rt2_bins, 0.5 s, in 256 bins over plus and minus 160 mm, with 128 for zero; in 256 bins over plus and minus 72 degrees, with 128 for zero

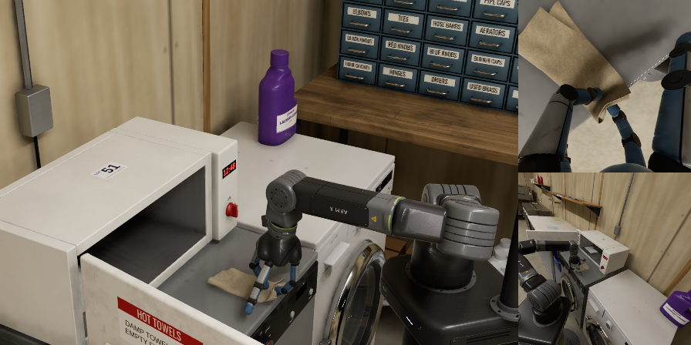R 433 -13 870, 8 -9 -99, -70 70 -12, 13, tips 0 -16 144, 112 0 131, 0 14 144, -113 0 131. Camera 888 1308 1845, -27 -85 -44, -96 29 2

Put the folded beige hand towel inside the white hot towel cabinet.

0 128 128 128 128 128 128 216 128 120 132 132 128 125 128 139 134 123 128 124
